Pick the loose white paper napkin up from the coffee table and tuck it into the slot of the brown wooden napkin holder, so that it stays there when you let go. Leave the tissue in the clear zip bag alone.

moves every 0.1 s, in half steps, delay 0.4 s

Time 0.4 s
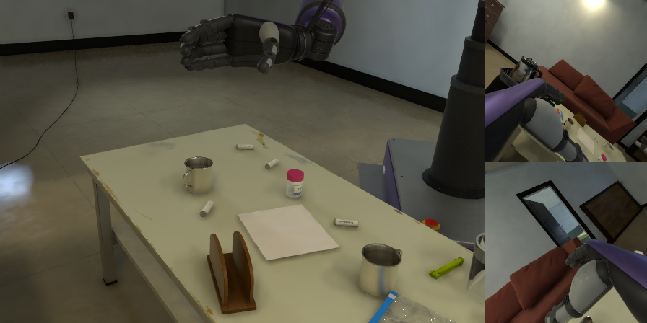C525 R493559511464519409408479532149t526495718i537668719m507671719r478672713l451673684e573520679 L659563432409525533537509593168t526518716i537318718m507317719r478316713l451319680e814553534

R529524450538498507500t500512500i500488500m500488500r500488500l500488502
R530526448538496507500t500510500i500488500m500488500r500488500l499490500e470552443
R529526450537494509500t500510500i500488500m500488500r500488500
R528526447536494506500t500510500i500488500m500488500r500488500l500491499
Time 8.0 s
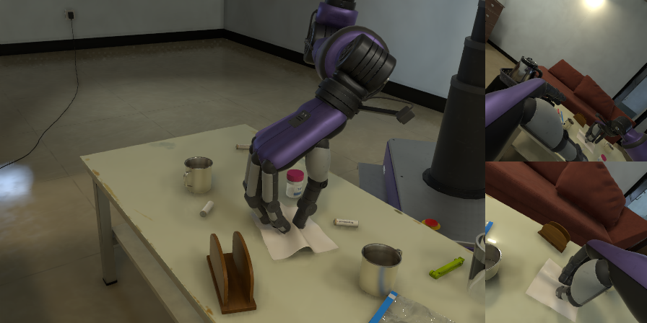C525 R526625449501600500406501467011t526554719i536588715m507596719r478596713l452600691e563565584 L659563432409525533537509593168t526518716i537318718m507317719r478316713l451319680e814553534

hold
hold
hold
hold
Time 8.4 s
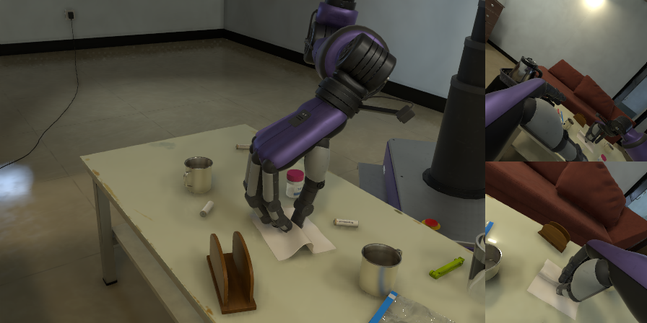C525 R526625449501600500406501467005t526561720i536587715m507596719r478596713l452600691e563565584 L659563432409525533537509593168t526518716i537318718m507317719r478316713l451319680e814553534

hold
Rt503521495
Rt504525493
Rt504527491
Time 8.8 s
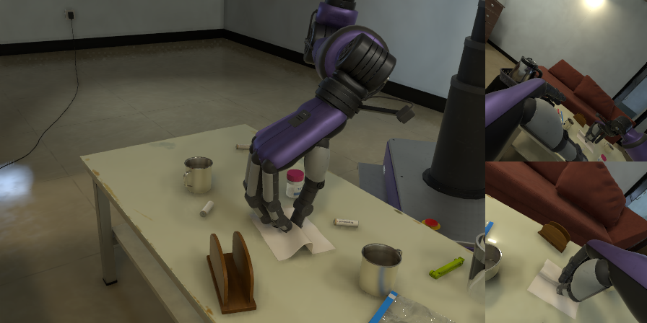C525 R526625449501600500406501467004t526561720i536587715m507596719r478596713l452600691e563565584 L659563432409525533537509593168t526518716i537318718m507317719r478316713l451319680e814553534

Rt504526491
Rt504525490
hold
Rt504518492
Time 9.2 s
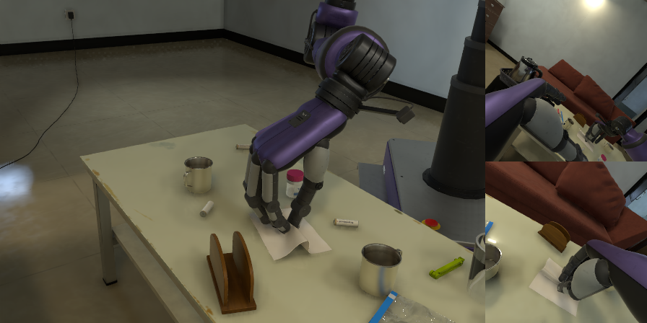C525 R526626449501600500406501467000t527570718i536592717m507596719r478596713l452600691e563565585 L659563432409525533537509593168t526518716i537318718m507317719r478316713l451319680e814553534

Rt504504498i499490497
Rt503499500
Rt503499501
hold
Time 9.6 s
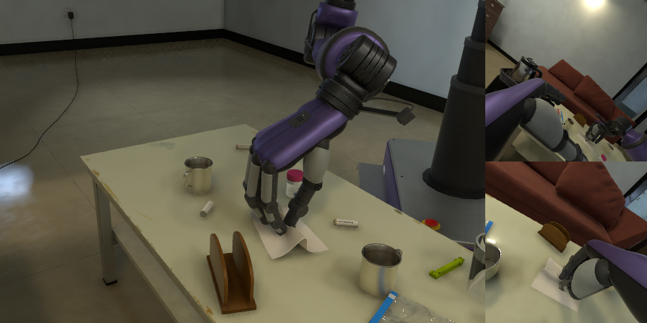C525 R526626449500600500406500467000t526575716i537597718m507595719r478596713l452600691e563565585 L659563432409525533537509593168t526518716i537318718m507317719r478316713l451319680e814553534

Rt504502500
R501500503t504503500
R501490503t505505499
R501476503t505506499
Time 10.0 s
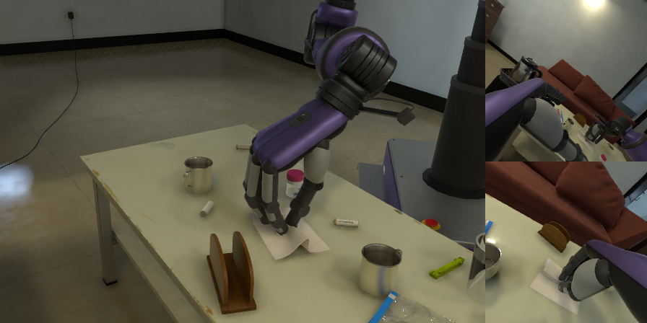C525 R526626449500600500406500467000t526571717i537594718m507595719r478596713l452600691e563565585 L659563432409525533537509593168t526518716i537318718m507317719r478316713l451319680e814553534

R499456502t504504499
R497444498502502501500t503502499
R495436497508502503500
R493430496515502502500
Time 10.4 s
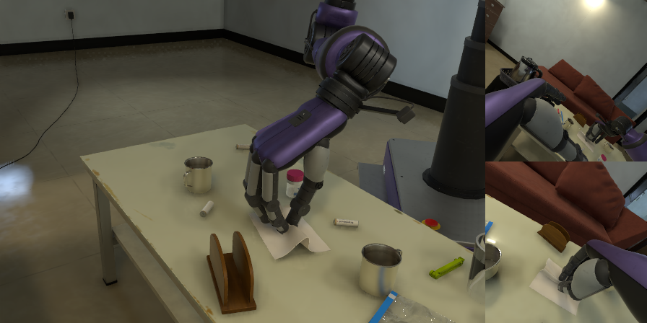C525 R526624449500600500406500467000t527570717i537594718m507595719r478596713l452600691e562565585 L659563432409525534537509593168t526518716i537318718m507317719r478316713l451319680e814553534

R489416495521502504500
R483408494525502506500
R469414493528502508500
R453428492531504507500e495480379
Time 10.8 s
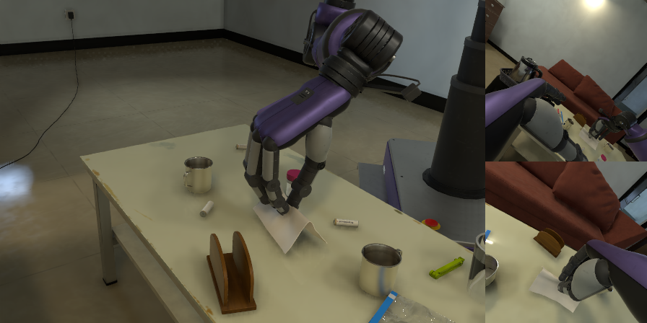C525 R525611449499600504405500469000t526569717i536593717m507595719r478596713l452600691e561565579 L659563432409525533537509593168t526518716i537318718m507317719r478316713l451319680e813553534

R444454491533504507500e524480378
R445480489536504506500e515476389
R438500490536504511500e487470404
R430510491534504514500e478468418
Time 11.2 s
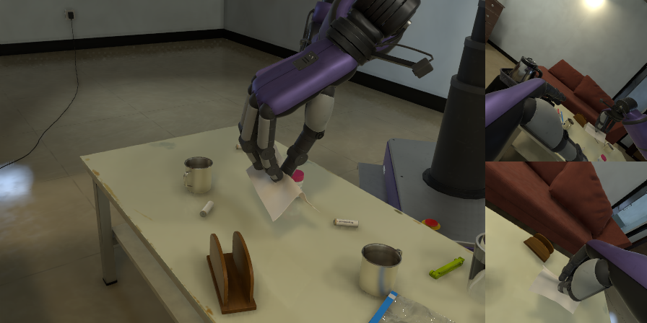C525 R518593449493597522404499471000t526569717i536593717m507595719r478596713l452600691e557562559 L659563432409525533536509593168t526518716i537318718m507317719r478316713l451319680e814553534

R430512494530502512500e481468429
R435512495526502511500e480470438
R443512497520500510500e480472450
R453510499516500508500e482476461
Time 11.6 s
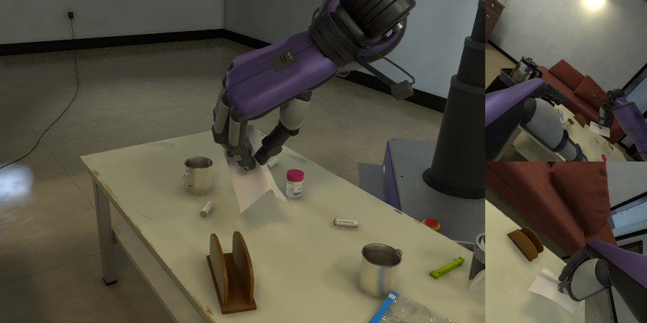C525 R504592449490587548403502476000t526569717i536593717m507595719r478596713l452599691e556557540 L659563432409525533536509593168t526518716i537318718m507317719r478316713l451319680e814553534

R465504499510498506500
R477504500504498505500
R487502501
hold
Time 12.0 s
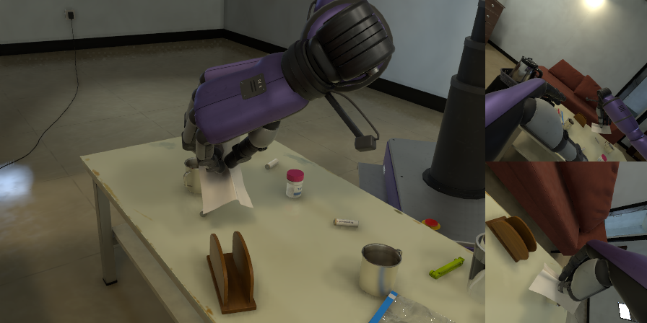C525 R492594449487575565402501479000t526569717i536592717m507595719r478596713l452600691e552550529 L659563432409525533536509593168t526518716i537318718m507317719r478316713l451319680e814553534

R501498503499498502500
R501498503499498502500
hold
R499498502
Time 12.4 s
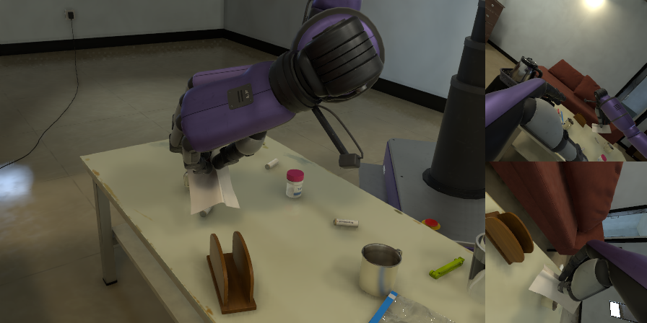C525 R488594449486573567402500478000t526569717i536592717m507595719r478596713l452599691e550549528 L659563432409525533537509593168t526518716i537318718m507317719r478316713l451319680e814553534

hold
hold
hold
R503500499
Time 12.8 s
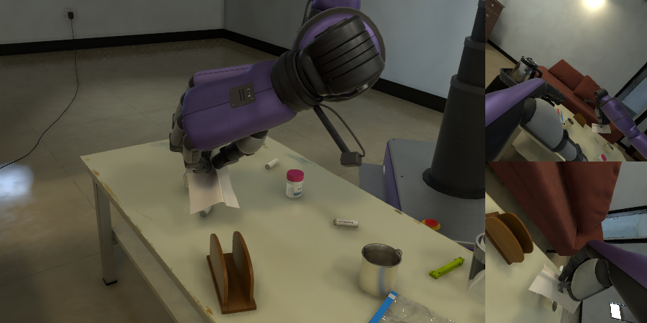C525 R488594449484573566403499478000t526569717i536592717m507595719r478596713l452599691e550550529 L659563432409525533537509593168t526518716i537318718m507317719r478316713l451319680e813553534

R504510490502500501500
R505524477504500500500
R508536465506498501500
R510538457
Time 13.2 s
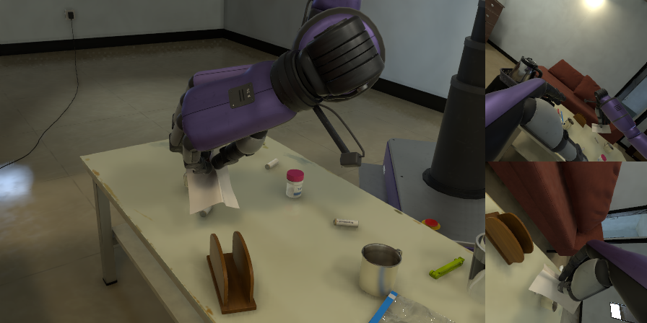C525 R489594449484573566403500478000t526569717i536592717m507595719r478596713l452599691e550550529 L659563432409525533537509593168t526518716i537318718m507317719r478316713l451319680e814553534

R513530454
R514518452491498499500
R514506452485496498500
R513498454480496497500
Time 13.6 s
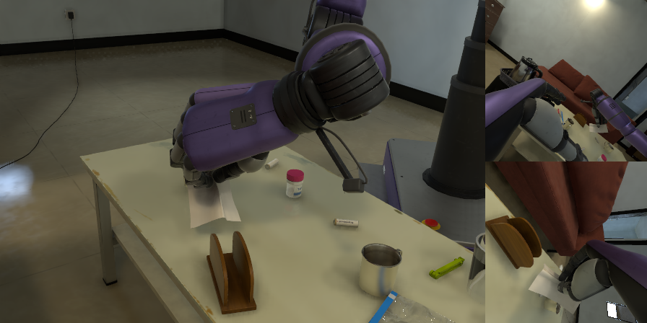C525 R490601442484569570402500478000t526569717i536592717m507595719r478596713l452599691e553546519 L659563432409525533536509593168t526518716i537318718m507317719r478316713l451319680e814553534

R511496460477498495500e504492486
R510496469475498494500e501500498
R504496474471498494500
R506494475467500493500
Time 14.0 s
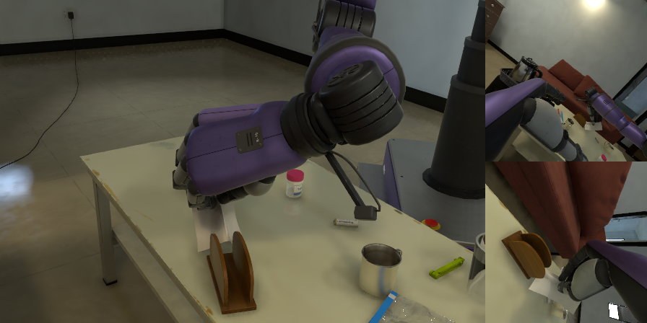C525 R492604431485573566403500477000t526569717i536592717m507595719r478596713l452599691e557542512 L659563432409525533536509593168t526518716i537318718m507317719r478316713l451319680e814553534

R507494474462500493500
R508494472462500493500
R509496468465502492500
R509496463467502493500
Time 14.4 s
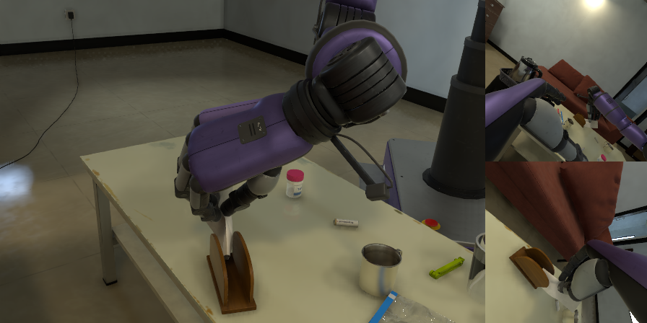C525 R494605423488586550403500477000t526569717i536592717m507595719r478596713l452599691e557545517 L659563432409525534537509593168t526518716i537318718m507317719r478316713l451319680e814554534

R510496466470500495500
R508496472473500495500
R507496478479500496500
R505498484485502498500
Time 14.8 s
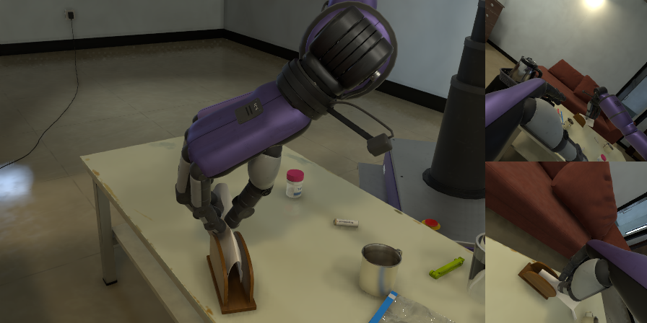C525 R496605414494597525403500477000t526569717i536592717m507595719r478596713l452599691e561550524 L659563432409525534537509593168t526518716i537318718m507317719r478316713l451319680e814553534

hold
hold
hold
hold
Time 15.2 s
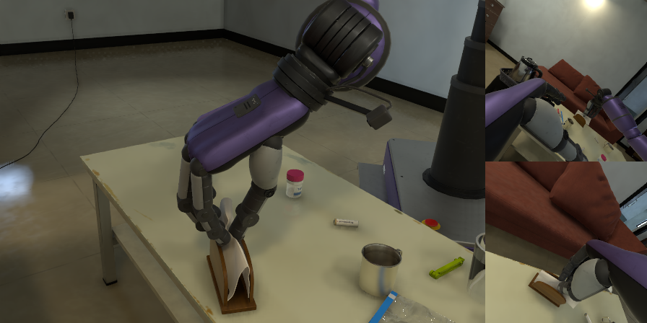C525 R498605408498600509403500477000t526569717i536592717m507595719r478596713l452599691e563553528 L659563432409525534537509593168t526518716i537318718m507317719r478316713l451319680e814554534

hold
Rt500489500i500514502m500510500r500510500l500510500
Rt500478500i500524502m500514499r501511498l499516500
R500496500t499468500i500527502m500522500r500518499l497523500
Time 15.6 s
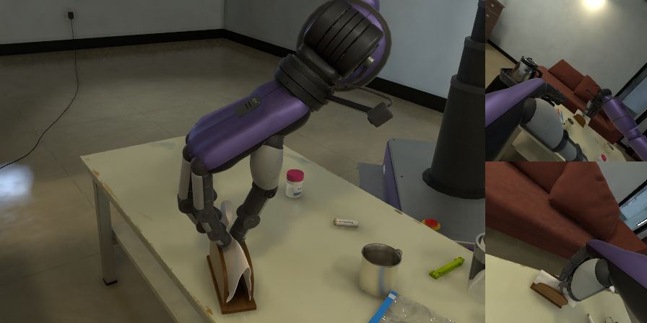C525 R498605407498600509403500477000t526569717i536592717m507595719r478596713l452599691e563553528 L659563432409525533537509593168t526518716i537318718m507317719r478316713l451319680e814553534

R502492501t499478500i500522501m500516500r500522500l500519500
R501478503497500501500t500490500i500511500m500515500r500516501l501513500
R502464504494498501500t500499500m500508500r500509501l502506500e490496496
R504448509492498502500
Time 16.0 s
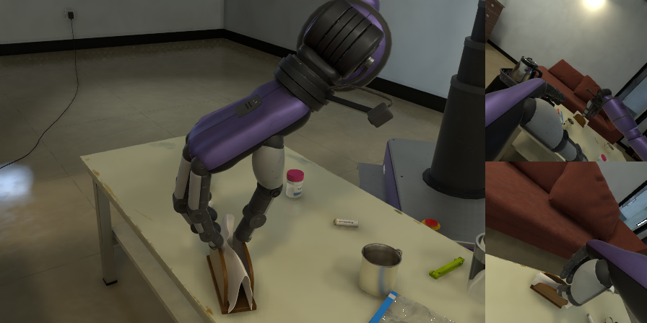C525 R498605407497600509403499477039t526548717i536615719m507610719r479608712l451616691e563553528 L659563432409525533537509593168t526518716i537318718m507317719r478316713l451319680e814553534

R506442513492500502500
R511444521488500504500
R516454531481500507500
R524464548475500510500
